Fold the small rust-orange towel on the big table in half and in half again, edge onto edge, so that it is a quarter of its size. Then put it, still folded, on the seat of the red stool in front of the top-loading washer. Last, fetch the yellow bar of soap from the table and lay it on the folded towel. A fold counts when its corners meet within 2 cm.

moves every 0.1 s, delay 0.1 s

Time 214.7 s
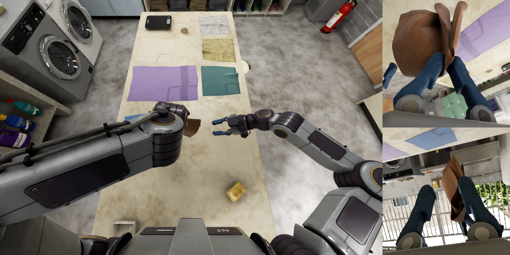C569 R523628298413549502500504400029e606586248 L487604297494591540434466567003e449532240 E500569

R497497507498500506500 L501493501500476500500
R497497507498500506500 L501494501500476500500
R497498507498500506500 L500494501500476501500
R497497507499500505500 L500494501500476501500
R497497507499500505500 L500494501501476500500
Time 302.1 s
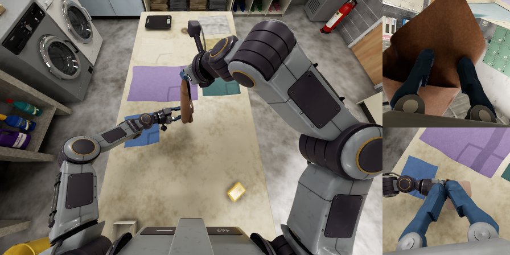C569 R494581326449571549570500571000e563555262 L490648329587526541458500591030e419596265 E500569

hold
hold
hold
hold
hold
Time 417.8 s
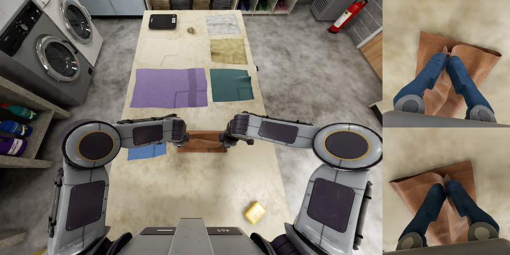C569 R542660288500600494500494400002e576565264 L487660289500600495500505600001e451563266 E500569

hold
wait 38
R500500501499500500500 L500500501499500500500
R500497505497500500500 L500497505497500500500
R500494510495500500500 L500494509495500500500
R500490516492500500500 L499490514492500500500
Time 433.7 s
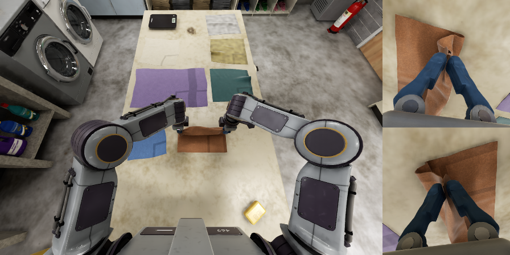C569 R542649304500600490499490400002e566562265 L486649304500600490501510600001e456562265 E500569

R500480519507500500500 L500480519507500500500
R500484517506500500500 L500484517506500500500
R499488515505500500500 L500489515505500500500
R499497513504500500500 L500497513504500500500
R500507512504500500500 L500506512504500500500
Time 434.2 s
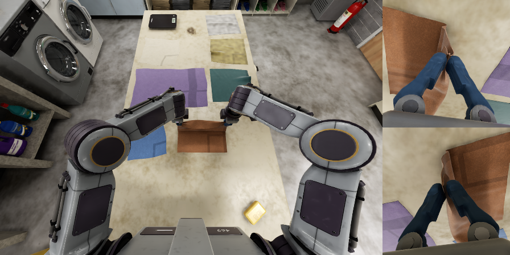C569 R542642311500600499499499400002e565559264 L486642311500600499501501600001e458560264 E500569

R500516510505500500500 L499515511505500500500
R500522508505500500500 L500522508505500500500
R500525501 L500525501
R500526493 L500526493501500500500
R500523484499500500500e510510502 L500523484499500500500
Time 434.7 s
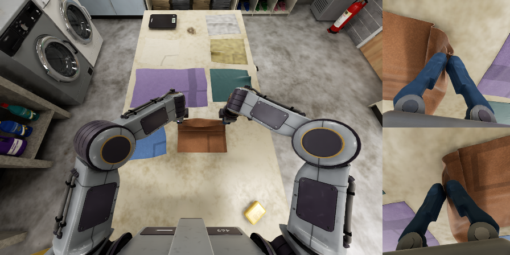C569 R542649314500600504499504400002e565564266 L486649314500600504501496600001e458565266 E500569

R500519478497500500500e511508501 L500520477497500500500
R500516474495500500500 L500516474495500500500
R501514473494500500500 L500514473494500500500
R500512475493500500500 L500512475493500500500
R500510477493500500500 L500510477493500500500
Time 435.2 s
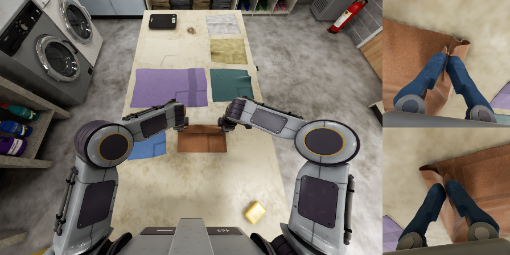C569 R542656305500600499499499400002e569566266 L486656305500600499501501600001e455566266 E500569

R500508481493500500500 L500508480493500500500
R500506484494500500500 L500506484494500500500
hold
R500502495
hold
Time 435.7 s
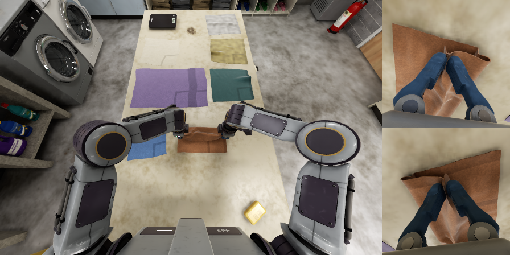C569 R542659298500600491499491400002e570567266 L486659298500600491500509600001e455566267 E500569

L500500499
hold
hold
hold
hold
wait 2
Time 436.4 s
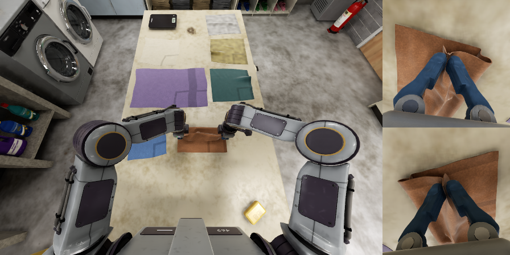C569 R542659298500600491499491400002e570567266 L486659298500600491500509600001e455566267 E500569

hold
hold
hold
hold
hold
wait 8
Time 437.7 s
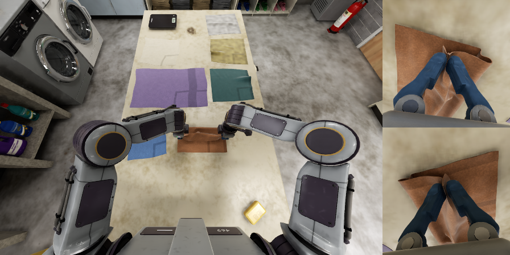C569 R542659298500600491499491400002e570567266 L486659298500600491500509600001e455566267 E500569

hold
hold
hold
hold
hold
hold
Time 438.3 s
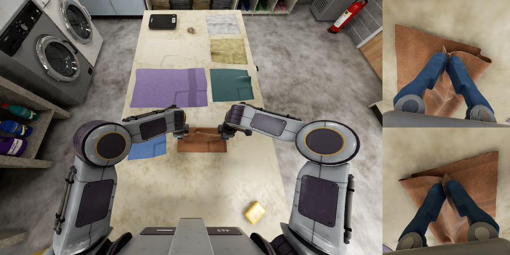C569 R542659298500600491499491400002e570567266 L486659298500600491500509600001e455566267 E500569

hold
hold
hold
hold
hold
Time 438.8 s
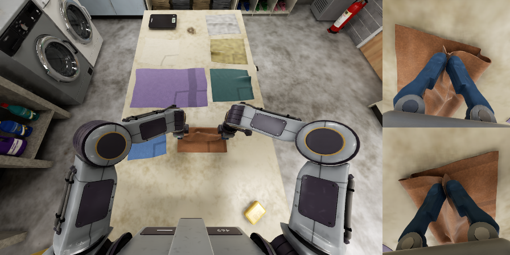C569 R542659298500600491499491400002e570567266 L486659298500600491500509600001e455566267 E500569

hold
hold
hold
hold
hold
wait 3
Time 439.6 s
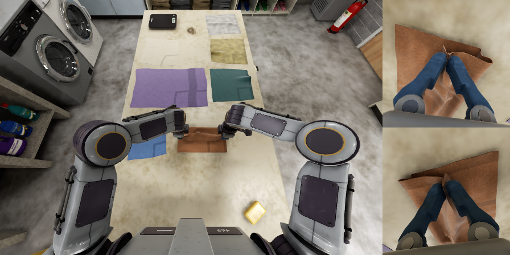C569 R542659298500600491499491400002e570567266 L486659298500600491500509600001e455566267 E500569

hold
hold
hold
R500501496496500500500 L500501497496500500500
R500502493492500500500 L500502493493500500500
R500504489488500500500 L500504489489500500500
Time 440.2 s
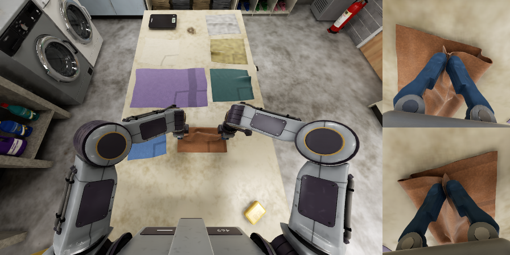C569 R542659297500599488499488401002e569567266 L486659297500599488500512599001e455567267 E500569

R501504488487500500500 L500505488487500500500
R501504487487500501500 L500505488486500500500
R500504488487500501500 L500504489487500500500
R500503490489500500500 L500503490489500500500
R500502493491500500500 L500502492491500500500
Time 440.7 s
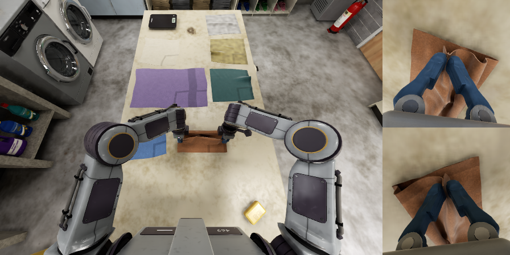C569 R542661292499596470499470404002e565570268 L486661293500596470500530596001e457571268 E500569

R500501495
R500501498 L500501497
hold
hold
hold
